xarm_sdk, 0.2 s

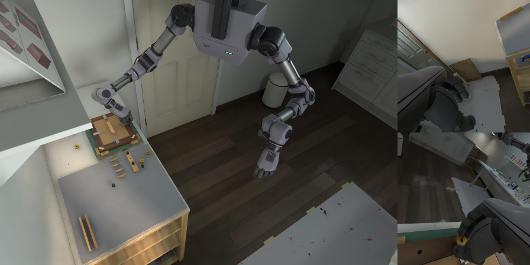R 355 -418 63, -2 3 -100, -34 94 4, 20, tips 15 28 125, 22 62 126, 5 64 125, -11 40 66, -27 37 60. L 402 401 202, 1 -1 -100, -100 1 -1, 34, tips 15 -23 124, 23 -71 125, 5 -71 125, -11 -40 66, -27 -38 60. Base. Camera 1126 388 1142, -63 -26 -73, -46 88 8
right.set_servo_cartesian([354.8, -417.8, 63.4, 177.9, -0.6, -160.0])
right.set_gripper_position(179)
right.move_thumb(14.9, 27.8, 124.8)
right.move_index(21.8, 61.9, 125.7)
right.move_middle(5.0, 64.0, 125.1)
right.move_ring(-11.3, 40.3, 66.1)
right.move_little(-27.0, 37.4, 59.7)
left.set_servo_cartesian([401.5, 401.4, 202.1, -179.7, -0.4, -90.3])
left.set_gripper_position(298)
left.move_thumb(15.2, -22.6, 124.0)
left.move_index(22.7, -71.2, 125.2)
left.move_middle(5.0, -71.3, 125.1)
left.move_ring(-11.3, -40.4, 65.5)
left.move_little(-27.1, -37.9, 59.8)
base.move(0.0, 0.0, 0.0)

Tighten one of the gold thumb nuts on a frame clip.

right.set_servo_cartesian([354.9, -418.1, 63.6, 177.9, -0.6, -160.0])
right.set_gripper_position(35)
right.move_thumb(14.9, 33.8, 122.8)
right.move_index(21.8, 58.9, 124.7)
right.move_middle(5.0, 60.0, 124.1)
right.move_ring(-11.3, 40.2, 65.1)
right.move_little(-27.0, 37.4, 58.7)
left.set_servo_cartesian([401.8, 401.2, 202.2, -179.7, -0.4, -90.3])
left.set_gripper_position(301)
left.move_thumb(15.1, -22.7, 124.0)
left.move_index(22.7, -71.3, 125.3)
left.move_middle(5.0, -71.1, 124.3)
left.move_ring(-11.4, -40.4, 65.6)
left.move_little(-27.2, -38.1, 59.3)
base.move(0.0, 0.1, 0.0)
